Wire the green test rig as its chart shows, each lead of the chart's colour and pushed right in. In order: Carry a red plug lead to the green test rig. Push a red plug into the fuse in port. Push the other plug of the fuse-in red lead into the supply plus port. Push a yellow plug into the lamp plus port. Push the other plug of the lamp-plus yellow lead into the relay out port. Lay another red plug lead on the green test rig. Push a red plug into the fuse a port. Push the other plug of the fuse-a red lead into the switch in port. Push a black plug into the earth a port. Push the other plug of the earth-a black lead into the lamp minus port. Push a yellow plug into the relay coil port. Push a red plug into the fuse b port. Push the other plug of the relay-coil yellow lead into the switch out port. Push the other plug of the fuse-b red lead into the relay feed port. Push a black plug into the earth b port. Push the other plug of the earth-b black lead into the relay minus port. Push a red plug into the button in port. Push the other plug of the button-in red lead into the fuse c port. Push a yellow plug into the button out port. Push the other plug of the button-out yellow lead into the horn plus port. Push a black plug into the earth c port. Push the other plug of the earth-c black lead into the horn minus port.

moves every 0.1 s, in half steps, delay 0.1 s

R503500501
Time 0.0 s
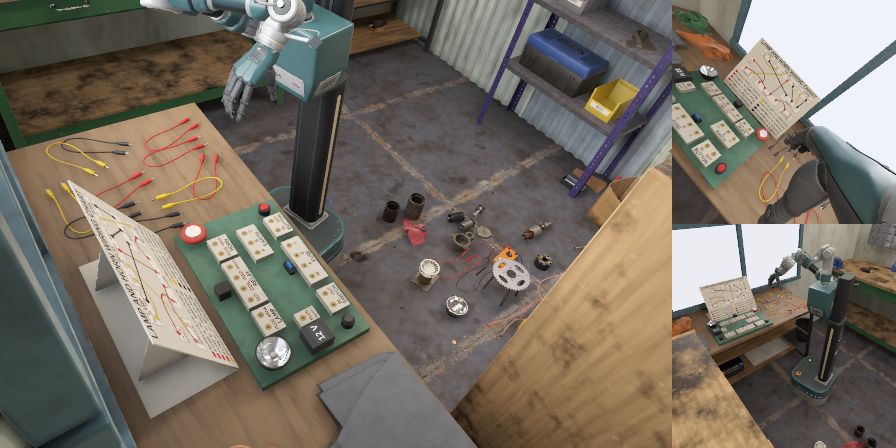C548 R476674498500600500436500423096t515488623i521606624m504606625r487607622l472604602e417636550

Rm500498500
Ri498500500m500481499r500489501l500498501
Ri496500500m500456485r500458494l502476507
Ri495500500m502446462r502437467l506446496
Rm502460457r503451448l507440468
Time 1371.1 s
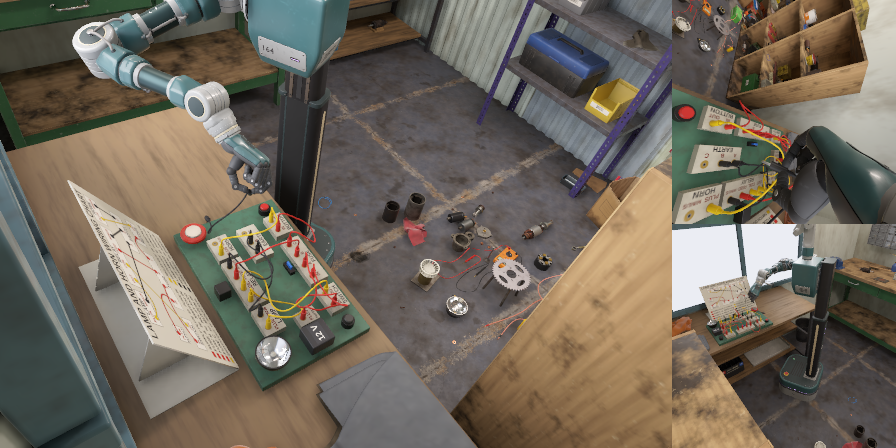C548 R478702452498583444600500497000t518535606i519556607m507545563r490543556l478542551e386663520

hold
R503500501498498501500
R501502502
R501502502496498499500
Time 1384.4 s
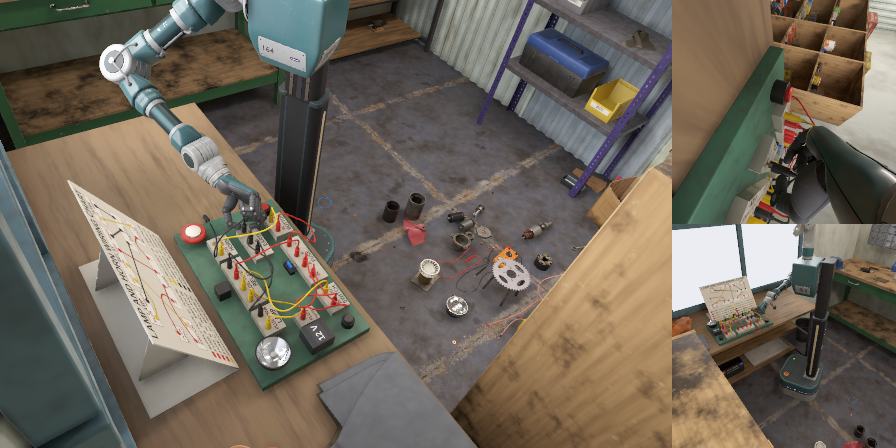C548 R475734453513545412599500515008t518530606i518563608m507543574r490540566l479539560e388689545

hold
R502500499i501495500
Rt500497500i500495500
Rt500500499i500498499l500500499
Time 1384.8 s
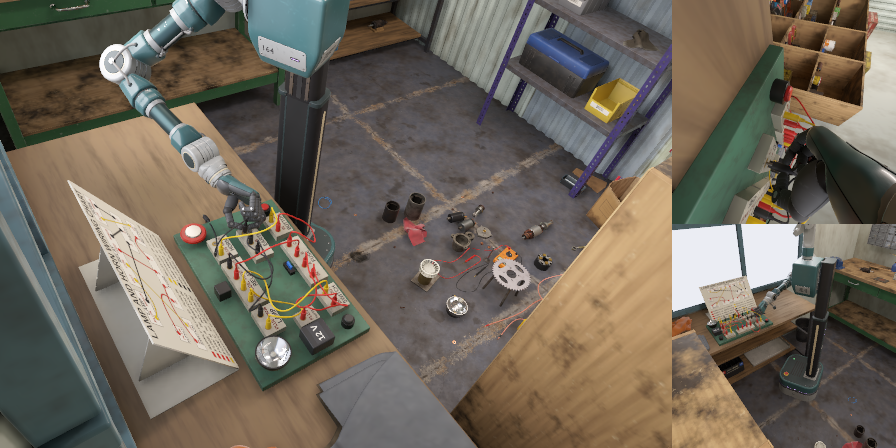C548 R476734453513545412599500515002t518534607i519559608m507543574r490540566l479539560e388689545

Rt501506496i501495496m500500498r500501498l501501498
R503500501t501512494i502492494m500500497r500500497l501500497
Rt501511494m500500497r500500497l501500497
Rt501512495i501490495m500500497r500500497
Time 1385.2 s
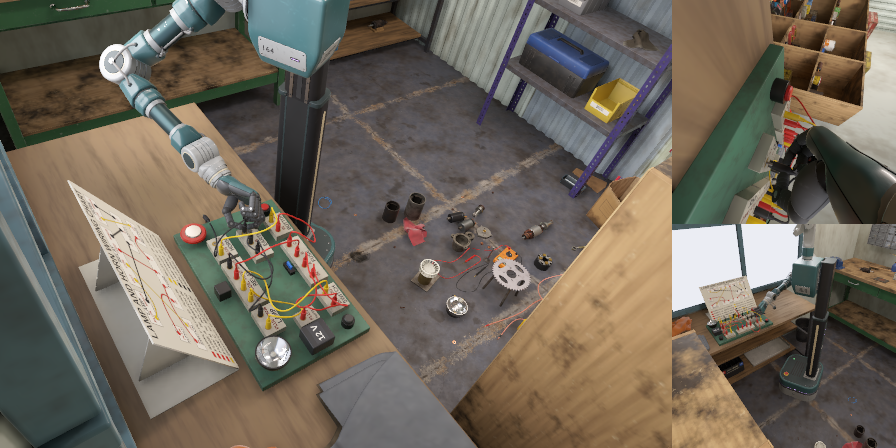C548 R476734453513545412599500515000t518535605i519557607m507543572r490541564l479539558e388688544

Rt501511495m500500497r500500497l500500497
Ri502489495m500500497r500500497
Rt502512494i503488494m500500497r500500497l500501498
R503502501t502513493i503487493m500500497r500501497l500501498
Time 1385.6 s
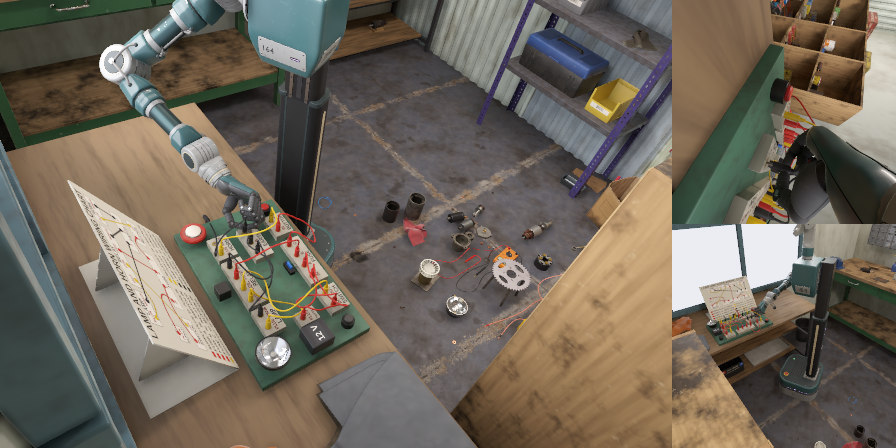C548 R476734453513545412599500515000t518536605i519556607m507543568r490540560l479539555e388689544

R502502499t502515493i503486492m500500497l500501498
Rm500500497r500501498l500501498
Rm500501498
Rr499501499l500501499
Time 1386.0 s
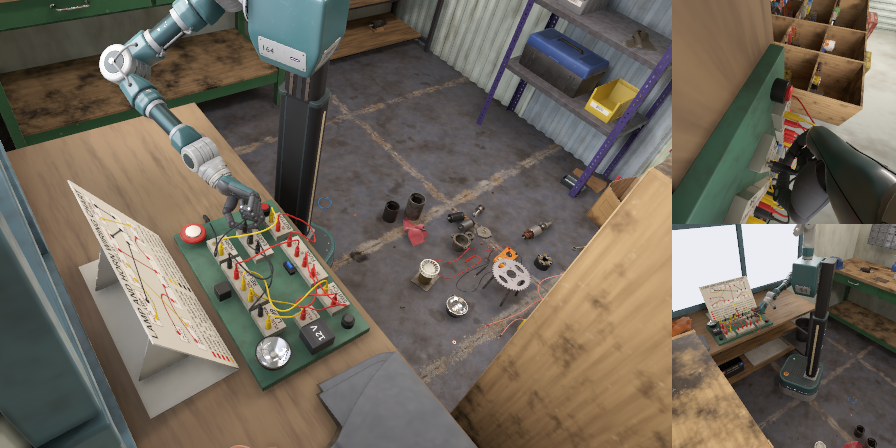C548 R476734453513545412599500515000t517536606i519556607m507543564r491541558l479540552e388688544

hold
hold
R502504499m500501499r500501499
R502506499
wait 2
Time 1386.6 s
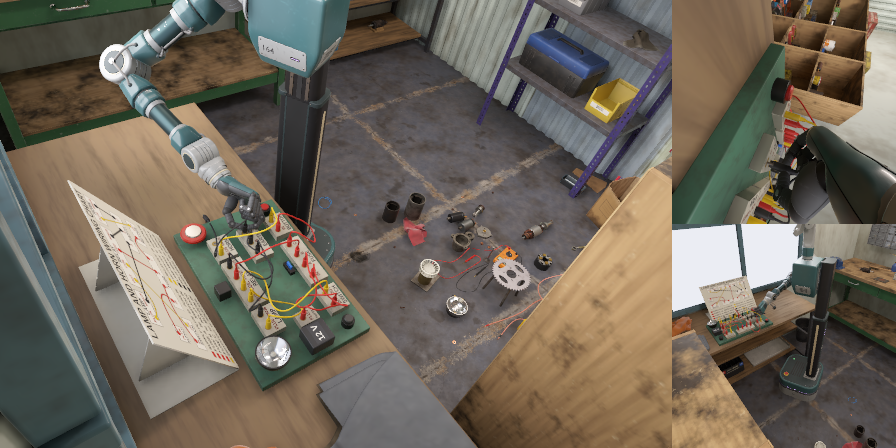C548 R476735453513545412599500515000t517536606i519556607m507545562r490542556l478541551e388688544

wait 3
R500508500
hold
hold
R501508502
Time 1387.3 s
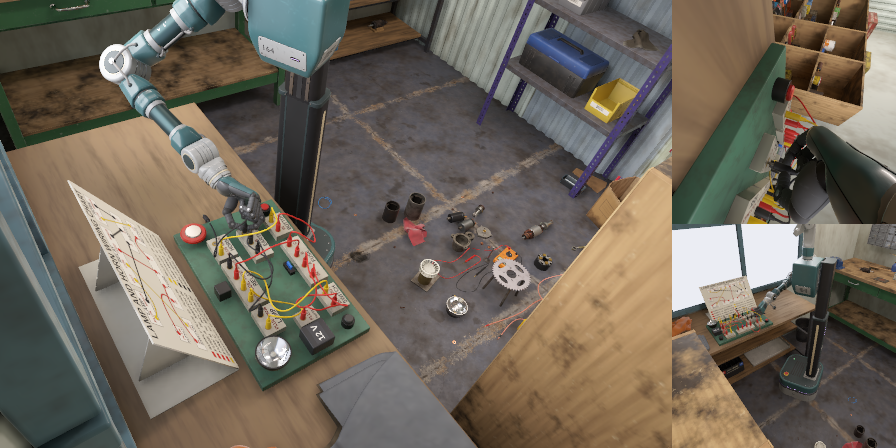C548 R476735453514545412599500515000t517536605i519556607m507545562r490542556l478541551e388688544

hold
hold
hold
R501510502
hold
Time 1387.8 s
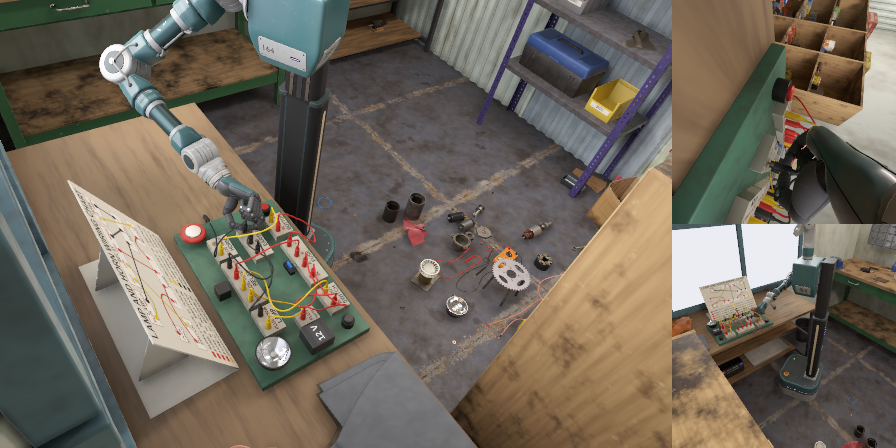C548 R476735453514545412599500515000t517536605i519556607m507545562r490542556l478541551e388688544

R501510502
hold
hold
hold
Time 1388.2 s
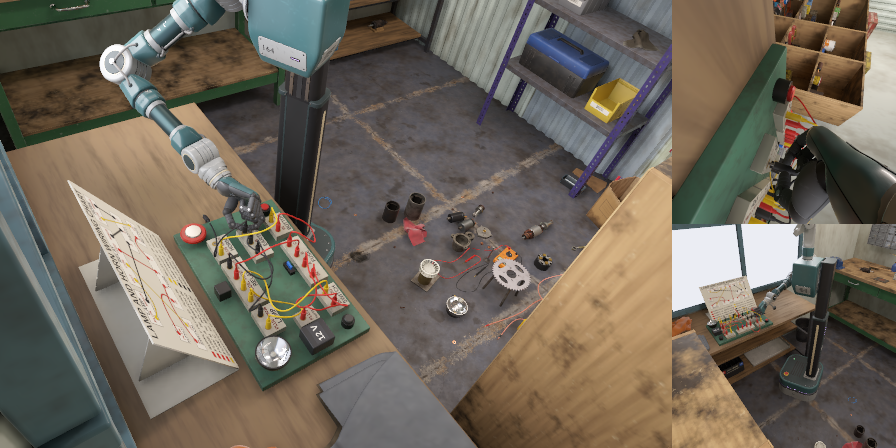C548 R476735453514545412599500515000t516536605i519556607m507545562r490542556l478541551e389688544

hold
R502510499
R502512499
hold
hold
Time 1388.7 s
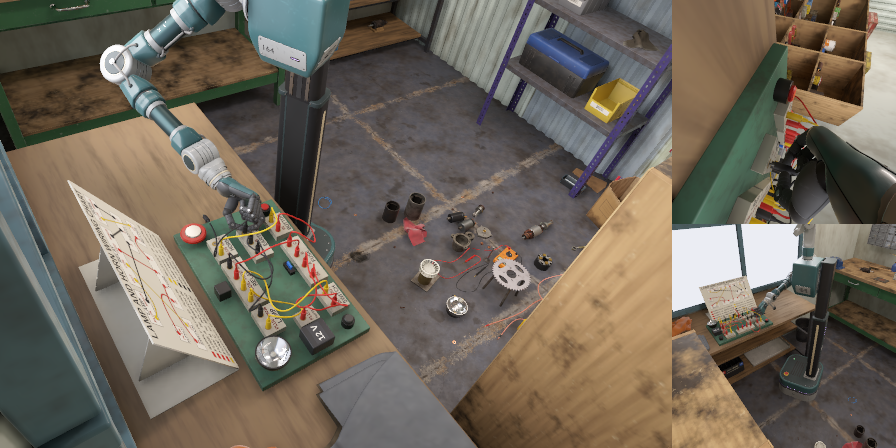C548 R476735453514545412599500515000t516536605i519556607m507545562r490542556l478541551e389689544

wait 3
R501514502t505513493i503486491
R499516503
hold
hold
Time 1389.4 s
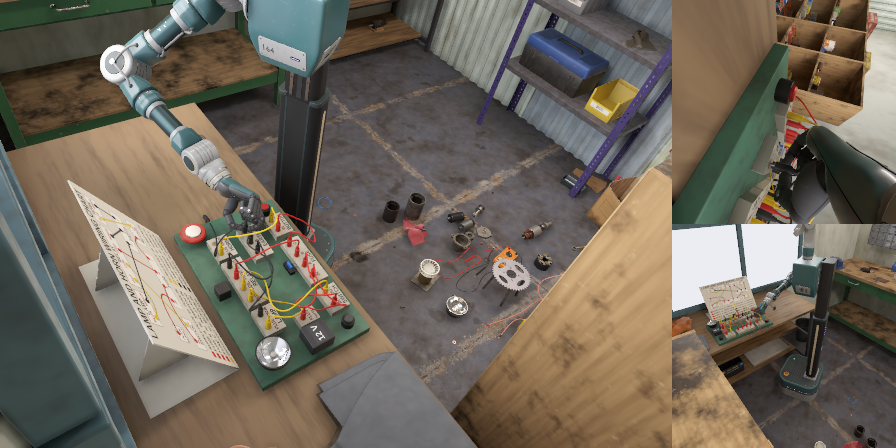C548 R476736453514545411599500515000t516536604i519556607m507545562r490542556l478541551e389688543

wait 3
R501516502
hold
Rt505513495i503486492
hold
R499516504
hold
hold
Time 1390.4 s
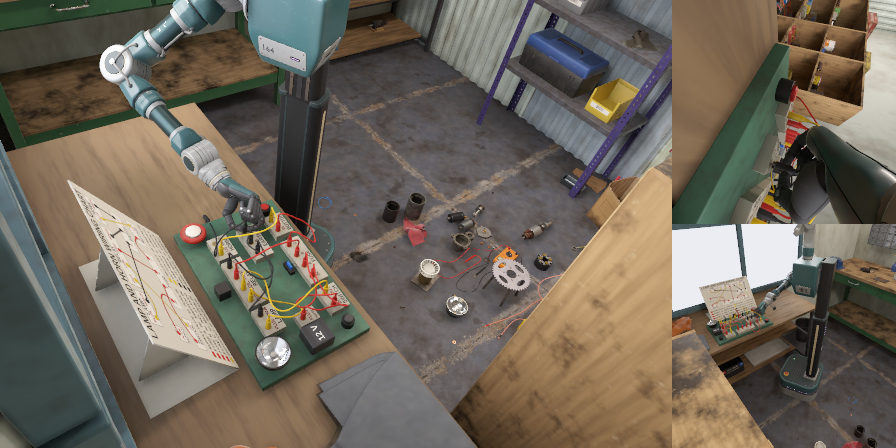C548 R476736453514544411599500515000t517536605i519556606m507545562r490542556l478541551e389688543

hold
R499516503
R499518503
hold
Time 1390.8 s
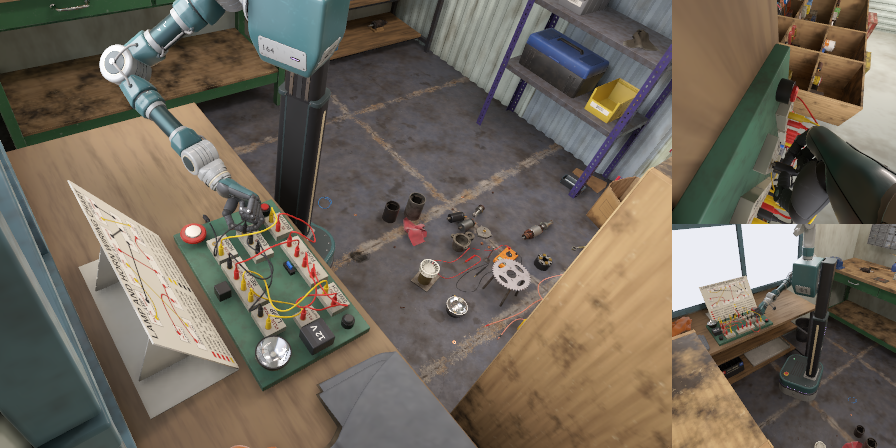C548 R476736453514545412599500515000t517536605i519556606m507545562r490542556l478541551e389688543

hold
hold
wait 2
R501516502
hold
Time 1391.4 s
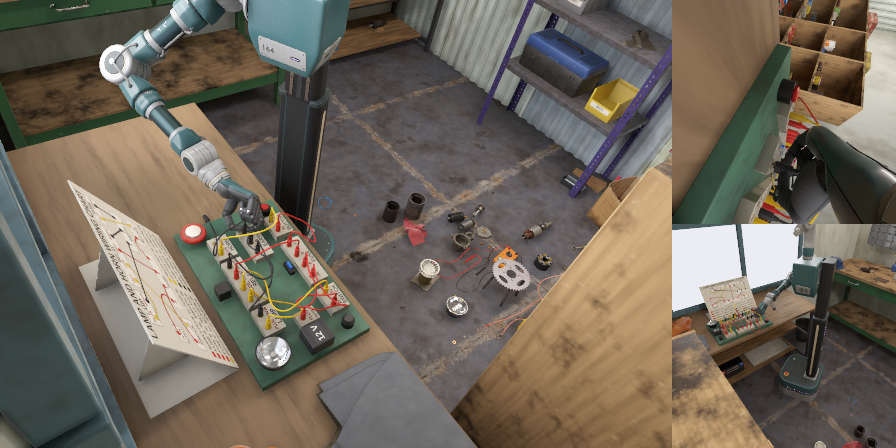C548 R475737453514545412599500515000t517536605i519556606m507545562r490542556l478541551e389688543

R499516504
hold
hold
hold
hold
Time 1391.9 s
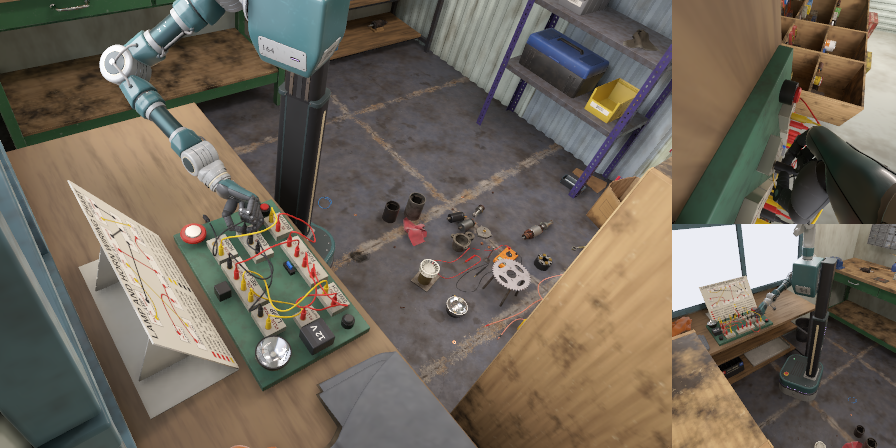C548 R475737453514545412599500515000t518536605i519556606m507545562r490542556l478541551e389688543

hold
R501512504
R501514504
hold
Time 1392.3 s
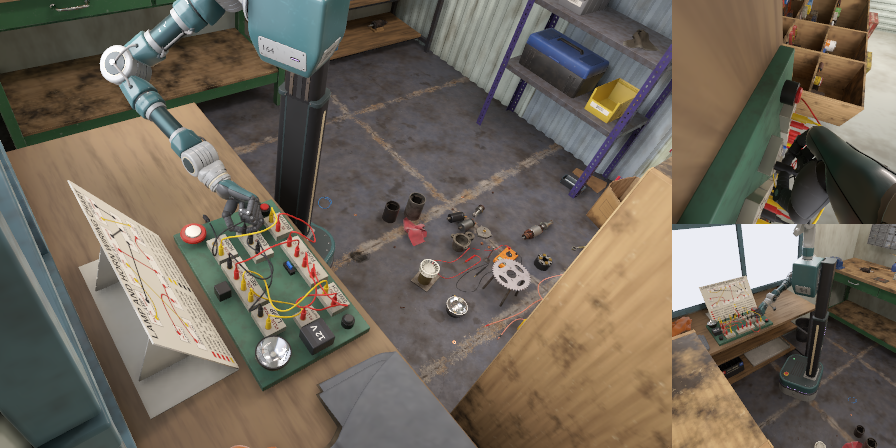C548 R475738453514545412599500515000t518536605i519556606m507545562r490542556l478541551e389689543

hold
hold
hold
hold
Rt504515493i503486491
R501514504
Ri503485491
R501516504
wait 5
R499512504
hold
R501510504
R501508504
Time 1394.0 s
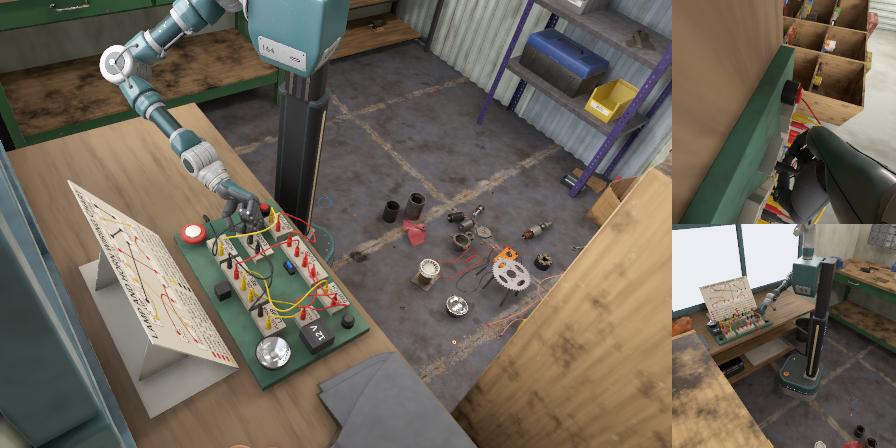C548 R475738453514545412599500515000t517536605i519556606m507545562r490542556l478541551e389689543

R501506504
R501504504
R503502503
R503500503
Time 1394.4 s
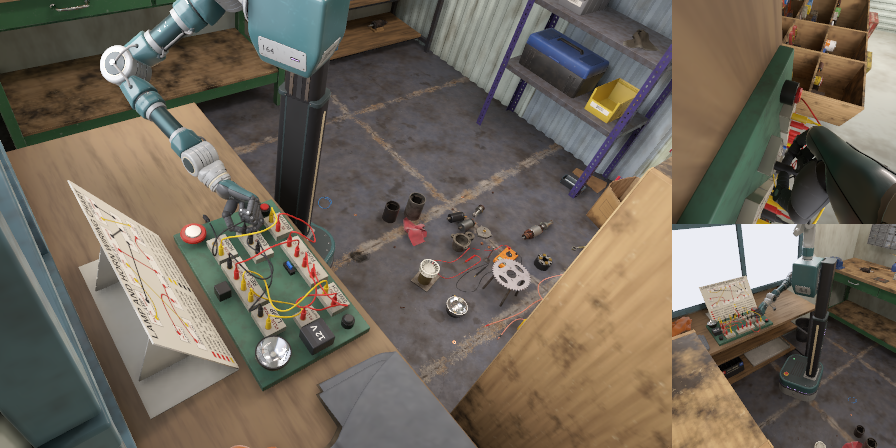C548 R475738453513545412599500515000t518536605i519555607m507545562r490542556l478541551e389689544

hold
hold
hold
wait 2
R503498501
